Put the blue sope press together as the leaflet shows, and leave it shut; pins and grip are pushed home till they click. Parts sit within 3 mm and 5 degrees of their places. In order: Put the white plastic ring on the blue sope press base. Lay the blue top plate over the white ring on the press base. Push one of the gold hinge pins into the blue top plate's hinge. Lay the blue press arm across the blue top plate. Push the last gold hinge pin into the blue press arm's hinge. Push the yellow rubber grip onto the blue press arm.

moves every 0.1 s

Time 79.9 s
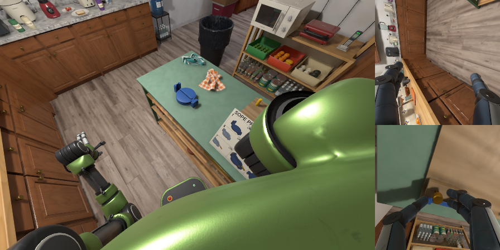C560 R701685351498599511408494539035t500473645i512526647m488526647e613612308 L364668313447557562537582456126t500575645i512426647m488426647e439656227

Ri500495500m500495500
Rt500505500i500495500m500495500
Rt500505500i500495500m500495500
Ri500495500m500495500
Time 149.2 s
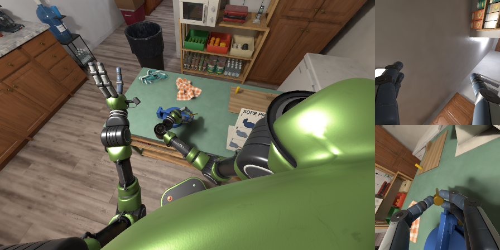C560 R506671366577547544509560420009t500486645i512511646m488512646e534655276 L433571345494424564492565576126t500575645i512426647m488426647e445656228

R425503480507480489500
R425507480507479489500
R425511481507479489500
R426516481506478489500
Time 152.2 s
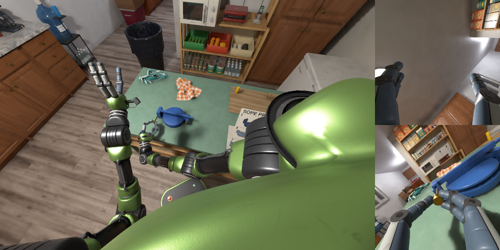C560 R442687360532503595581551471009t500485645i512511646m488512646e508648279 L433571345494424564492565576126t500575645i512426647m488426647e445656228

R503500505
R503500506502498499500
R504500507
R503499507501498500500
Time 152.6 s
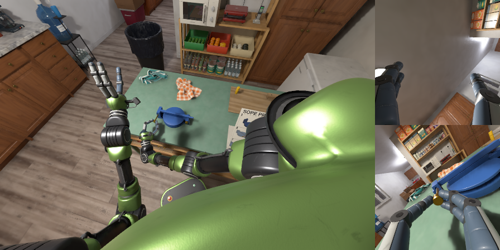C560 R443687362530501595582551473009t500485645i512511646m488512646e509648280 L433571345494424564492565576126t500575645i512426647m488426647e445656228

R503499507
R503499507
R503499507t500520491i500479489m500485493
R503499507t500522490i500477488m500483492
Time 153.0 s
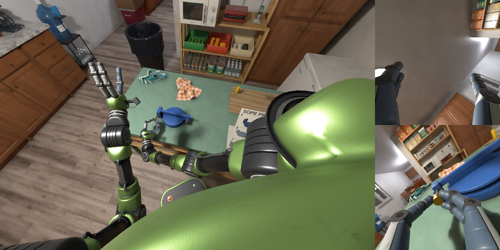C560 R444687364529501596582551474009t500485645i512511646m488512646e509648281 L433571345494424564492565576126t500575645i512426647m488426647e445656228

R503499507t500525488i500475487m500481491
R503499507t500526487i500474486m500480490
R503499507
R503499506i500475486
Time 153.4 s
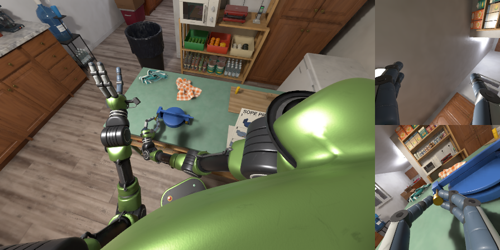C560 R444687367529501596582551474009t500485645i512510646m488512645e509648282 L433571345494424564492565576126t500575645i512426647m488426647e445656228

R503499506
R503499507
R503499507
R503499507
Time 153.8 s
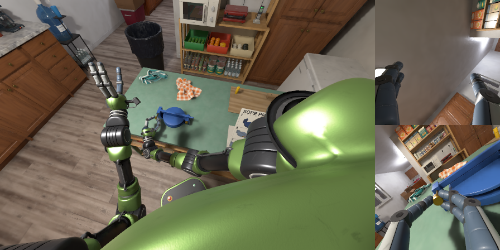C560 R445687369529501596582551474009t500485645i512510646m488512645e509648283 L433571345494424564492565576126t500575645i512426647m488426647e445656228

R503499507
R504499508
R504499508
R504500508
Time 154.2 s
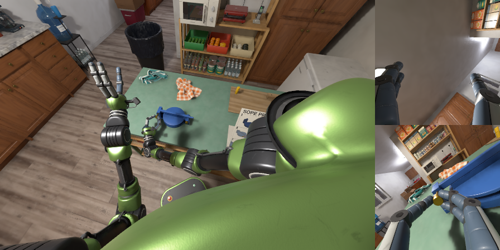C560 R445687371529501596582551474009t500485645i512510645m488512645e509647284 L433571345494424564492565576126t500575645i512426647m488426647e445656229

R504500508
R504500509
R504500510
R504499510
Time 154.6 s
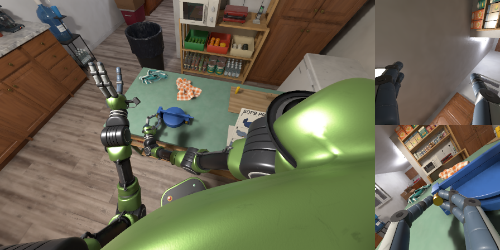C560 R446687373529501596582551474009t500485645i512510645m488512645e509647285 L433571345494424564492565576126t500575645i512426647m488426647e445656229

R504499510
R504499509
R504499509
R504499510
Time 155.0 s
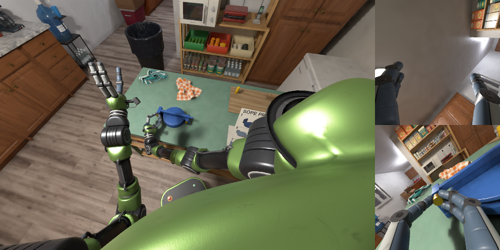C560 R446687375529501596582551474009t500485645i512510645m488512645e509647286 L433571345494424564492565576126t500575645i512426647m488426647e445656229

R505499510
R504499510
R504499509
hold
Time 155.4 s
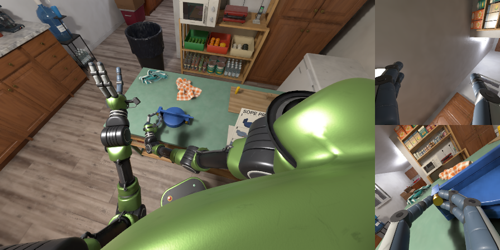C560 R447687377529501596582551474008t500485645i512510645m488512645e509647287 L433571345494424564492565576126t500575645i512426647m488426647e445656229

R501499500
hold
hold
hold
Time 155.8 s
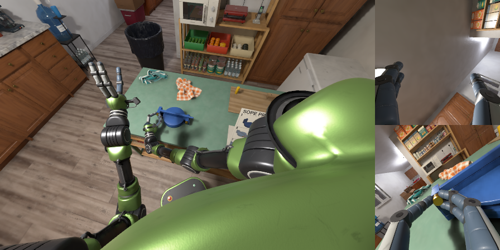C560 R447687377529501596582551474008t500485645i512510645m488512645e508646286 L433571345494424564492565576126t500575645i512426647m488426647e445656229

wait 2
R502499500t500514494i500487494m500490496
R502499499t500499500i500499500m500499500
Rt500499500i500501500m500501500
R501499498t500498500i500502500m500503500
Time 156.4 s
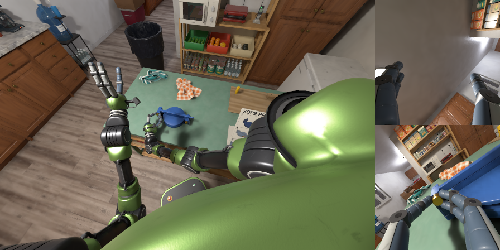C560 R447687376529501596582551474011t500483645i512511646m488512645e509647286 L433571345494424564492565576126t500575645i512426647m488426647e445656229

Rt500498500i500503500m500504500
R500499496
R498499486500500501500t500499500
R497496477500501504500i500503500
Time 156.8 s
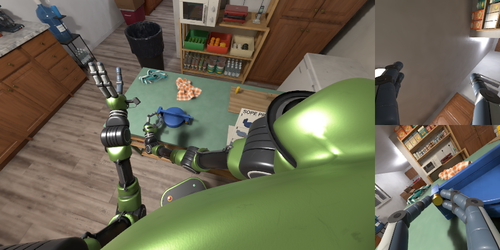C560 R447687375529501596582551474017t500481645i512514646m488516646e509647285 L433571345494424564492565576126t500575645i512426647m488426647e445656228

R502488475502502513500i500503500m500501500
R512478481504504523500i500503501m500502501
R528468494507506531500i500502501
R544461506509509536500t500499500i500502500m500502501
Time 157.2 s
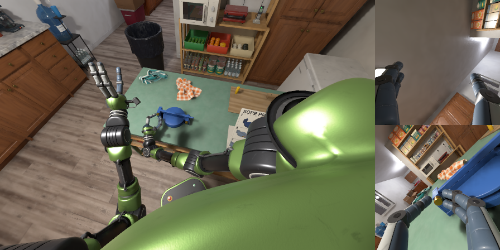C560 R449682369532504595570566474020t500481645i512518647m488518646e513649282 L433571345494424564492565576126t500575645i512426647m488426647e445656228

R559459518510510537500i500501500
R569461527511511536500
R575466533511511534500
R577472536511511532500
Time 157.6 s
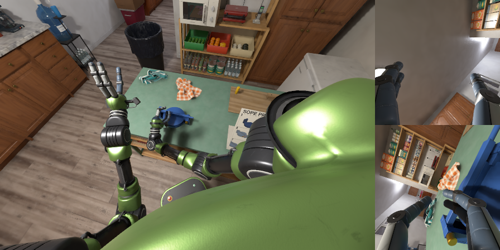C560 R465672375538508592541588475021t500480646i512519647m488519647e523653280 L433571345494424564492565576126t500575645i512426647m488426647e445656228

R579479538511511530500
R579484539510511528500
R580488540510511527500
R580490541509511527500
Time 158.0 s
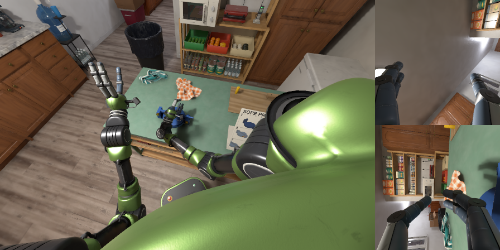C560 R492665388546513588504598483022t500480646i512519647m488519647e530654281 L433571345494424564492565576126t500575645i512426647m488426647e445656228

R581492541509511527500
R581494540509511527500
R581496540509511526500
R581497540509511526500
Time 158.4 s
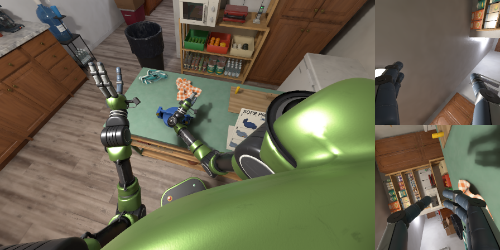C560 R513663399550518584478597492022t500480646i512519647m488519647e533654284 L433571345494424564492565576126t500575645i512426647m488426647e445656228

R582498540509511526500
R582499539509511526500
R582501539510511526500
R582502539510511526500
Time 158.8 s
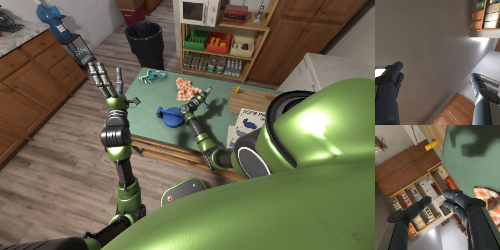C560 R538663412554525581452588505022t500480646i512519647m488519647e536653291 L433571345494424564492565576126t500575645i512426647m488426647e445656228

R582503539510512527500
R582505538510512527500
R582505538511512528500
R583507537512512529500
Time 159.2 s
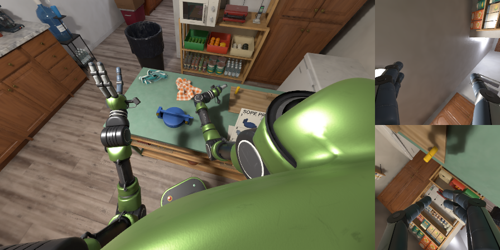C560 R563664424555532577431570521022t500480646i512519647m488519647e539650302 L433571345494424564492565576126t500575645i512426647m488426647e445656228

R583509537513512530500
R582511536513513532500
R576513533513514533500
R567514529513514533500
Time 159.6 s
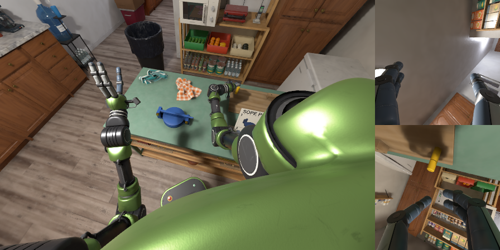C560 R591668437553540575416537540022t500480646i512519647m488519647e546643316 L433571345494424564492565576126t500575645i512426647m488426647e445656228

R552515522512513531500
R537515515511511527500
R522517508508508519500
R511519503505505512500
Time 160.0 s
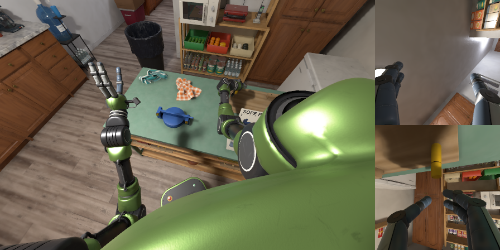C560 R605674443550546573416505554022t500480646i512519647m488519647e552635326 L433571345494424564492565576126t500575645i512426647m488426647e445656228

R504515500
hold
hold
hold
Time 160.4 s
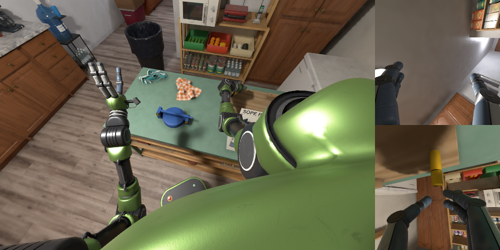C560 R606678443549547573417500556022t500480646i512519647m488519647e553634328 L433571345494424564492565576126t500575645i512426647m488426647e445656228

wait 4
R498498499
hold
R498498498
hold
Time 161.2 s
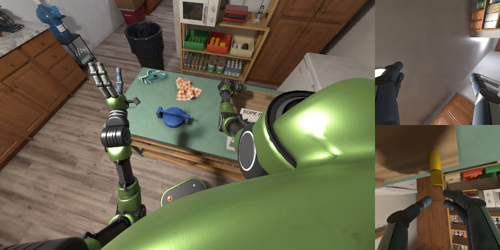C560 R606678443549547573417500555022t500480646i512519647m488519647e553633328 L433571345494424564492565576126t500575645i512426647m488426647e445656228

R499498498
hold
hold
R499506498t500492500i500509500m500509500
R499514498t500488500i500512500m500512500
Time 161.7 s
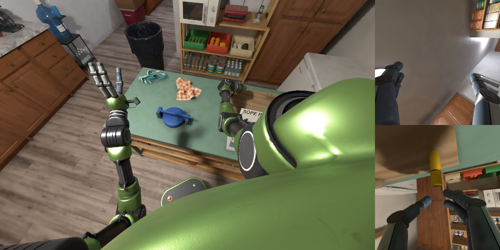C560 R606678443549547573417500555025t500478646i512520647m488520647e553634328 L433571345494424564492565576126t500575645i512426647m488426647e445656228

R499520498
R499522498i500506500m500506500
R499521498
R499520498
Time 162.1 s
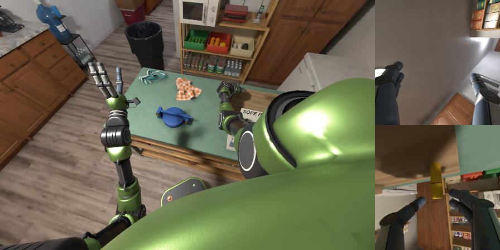C560 R606685443549547573417500555045t500468646i512530647m488531647e553632330 L433571345494424564492565576126t500575645i512426647m488426647e445656228

R500516498
R499512499
R500507498
hold
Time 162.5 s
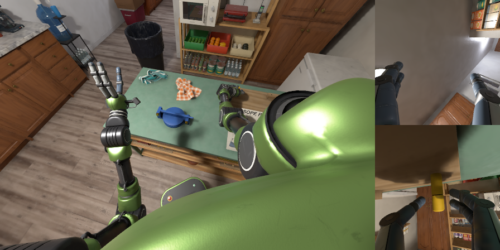C560 R606690443549547573417500555046t500468646i512531647m488531647e554629333 L433571345494424564492565576126t500575645i512426647m488426647e445656228

hold
hold
hold
Rt500505500i500495500m500495500
hold
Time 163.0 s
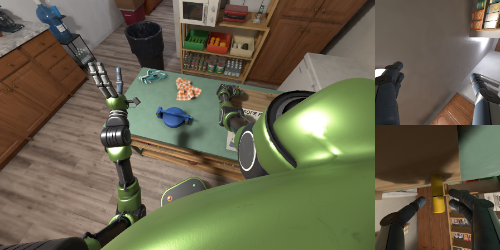C560 R606690443549547573417500555041t500470646i512529647m488529647e554629333 L433571345494424564492565576126t500575645i512426647m488426647e445656228

Rt500505500i500495500m500495500
Rt500505500i500495500m500495500
Rt500505500i500495500m500495500
Rt500505500i500495500m500495500
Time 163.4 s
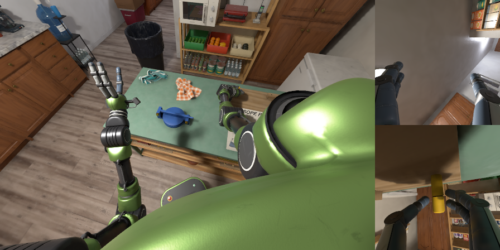C560 R606690443549547573417500555029t500476646i512523647m488523647e554629333 L433571345494424564492565576126t500575645i512426647m488426647e445656228

Rt500505500i500495500m500495500
Rt500505500i500495500m500495500
Rt500505500i500495500m500495500
Rt500505500i500495500m500495500
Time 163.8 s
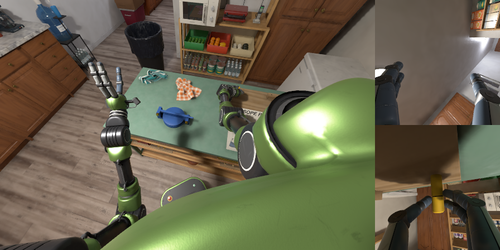C560 R606690443549547573417500555019t500481646i512518647m488518647e554629333 L433571345494424564492565576126t500575645i512426647m488426647e445656228

Rt500501500i500500499m500495500
Rt500507497i500495498m500495498
Rt500518492i500486495m500487495
Rt500528485i500478491m500480490
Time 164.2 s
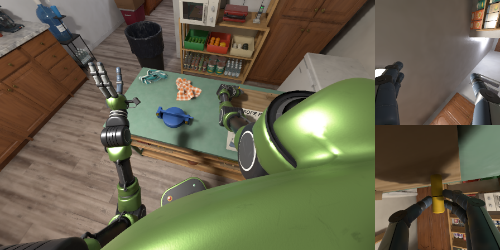C560 R606690443549547573417500555016t500483645i512517646m488516647e554629333 L433571345494424564492565576126t500575645i512426647m488426647e445656228

Rt500529484i500476489m500478489
Rt500527485m500477489
Rt500526486
Rt500524488i500477490m500479491
Rt500518492i500482493m500484493
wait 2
R499487499
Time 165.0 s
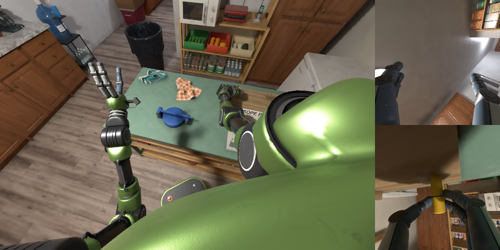C560 R606690443549547573417500555015t500484644i512517646m488516646e554629333 L433571345494424564492565576126t500575645i512426647m488426647e445656228

R499477498501501500500
R495471497504501502500
R490471494507501505500
R478476489512501509500
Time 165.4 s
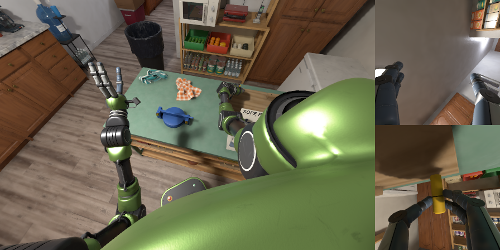C560 R605683443549546574417497556015t500484644i512517646m488516646e553633328 L433571345494424564492565576126t500575645i512426647m488426647e445656228

R467480483515501513500
R455484477517500516500
R447486471518500518500t500518493
R440488467518498519500t500521491i500480492m500481492
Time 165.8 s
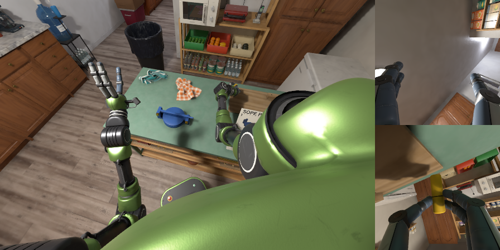C560 R595679438544542580419479555015t500484644i512517646m488516646e549643316 L433571345494424564492565576126t500575645i512426647m488426647e445656228

R436490464517497520500t500524489i500478491m500479491
R435491463515496520500t500527486i500476489m500477489
R435492462514496520500
R435492461513495520500t500526487
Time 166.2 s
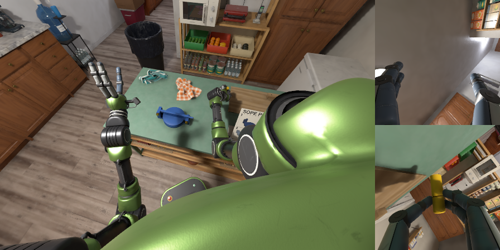C560 R576676428534535587425454547015t500484644i512517646m488516646e544651299 L433571345494424564492565576126t500575645i512426647m488426647e445656228

R435492461512494521500i500475489
R435492460511493521500
R435493459510492521500
R436493459509491521500
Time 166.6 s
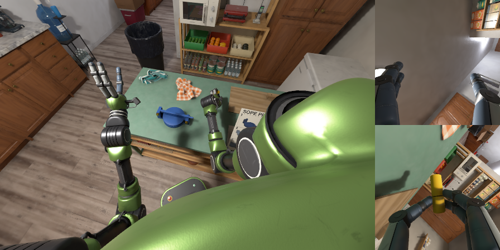C560 R555673417521530593435433536014t500484644i512517646m488516646e543655284 L433571345494424564492565576126t500575645i512426647m488426647e445656228

R437493458509491521500
R438493458508490521500
R438493457508489521500
R439493455507487521500
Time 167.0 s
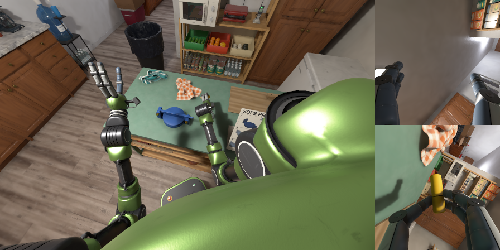C560 R533671403504523597451416522014t500484644i512517646m488515646e545656270 L433571345494424564492565576126t500575645i512426647m488426647e445656228

R441493454507486521500
R443493453507485521500
R446494454506484521500
R449494454506483521500
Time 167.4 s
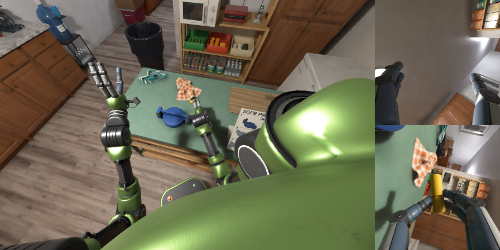C560 R515669389486515598469406510014t500484644i512517646m488515646e550656257 L433571345494424564492565576126t500575645i512426647m488426647e445656229

R452495455506482520500
R457495456505483519500
R461496459505483517500
R466496464505485514500
